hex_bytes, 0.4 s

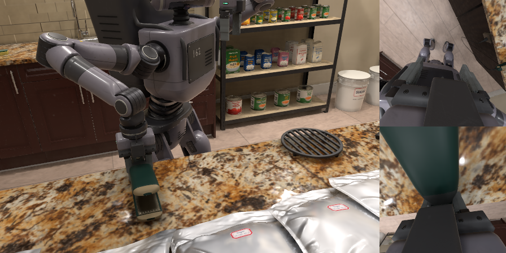R -156 492 697, 1 100 0, -96 0 -27, 41. L 137 213 1128, 0 100 0, -49 0 -87, 94. Camera 506, -2 45 89, 100 4 0

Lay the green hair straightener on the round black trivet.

7FC801767800800800A56800800800800800800000
